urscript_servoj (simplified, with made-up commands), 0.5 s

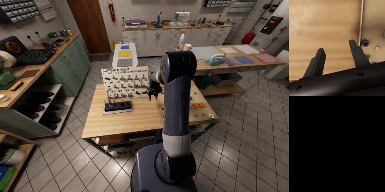R joints 1 42 86 0 53 -14, 528 -8 127, 0 1 -100, 21 -98 -1, 49. Torso joints 591. Base. Head -8 49. Camera 19 142 754, 65 -10 -75, -15 -99 0
servoj([0.0201, 0.7248, 1.4977, 0.0075, 0.9231, -0.2377])
rq_move(141)
set_torso([0.591])
set_base([0.000, 0.000, 0.0000])
set_head([-0.1457, 0.8501])

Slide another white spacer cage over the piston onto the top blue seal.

servoj([0.3095, 0.8149, 1.4649, 0.0010, 0.8720, -0.2593])
set_base([0.000, 0.000, -0.0001])
set_head([-0.1481, 0.8496])
